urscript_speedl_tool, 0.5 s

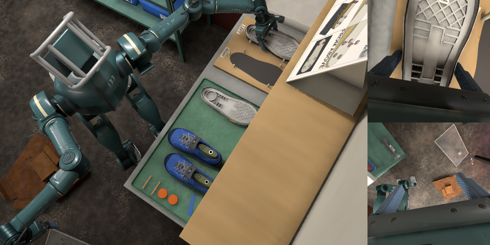R -704 1279 25, 0 100 0, -81 0 -59, 110. L 242 1475 948, 29 93 -21, -56 -1 -83, 108. Base. Camera 1515, -12 93 34, 99 12 0

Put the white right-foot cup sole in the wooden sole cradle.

speedl(in_tool([0.000, 0.000, 0.000, 0.00, 0.00, 0.00]), a=5) # right
rq_move(0) # right
speedl(in_tool([0.044, 0.024, -0.108, -0.01, -0.02, 0.02]), a=5) # left
rq_move(4) # left
set_base([0.000, 0.000, 0.000])
